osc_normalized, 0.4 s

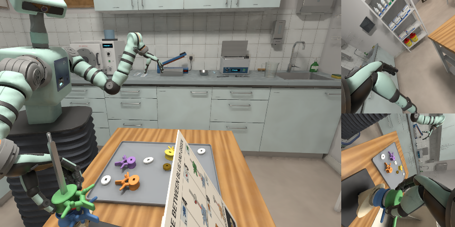R 266 -665 1019, 44 -25 -86, 49 87 0, 43, tips 13 11 105, 17 67 105, 4 66 106. L 535 167 1108, 0 0 -100, -100 0 0, 81, tips 13 10 103, 18 -89 104, 3 -90 105. Base. Camera 417 -988 1305, 17 91 -37, 98 -19 -1

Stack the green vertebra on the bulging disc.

[0.000, 0.000, 0.000, 0.000, 0.000, 0.000, -0.26, -0.007, -0.110, 0.014, 0.004, 0.083, 0.010, 0.000, 0.066, 0.009, 0.000, 0.000, 0.000, 0.000, 0.000, 0.000, -1.00, 0.000, 0.000, 0.000, 0.000, 0.000, 0.000, 0.000, 0.000, 0.000, 0.000, 0.000, 0.000]
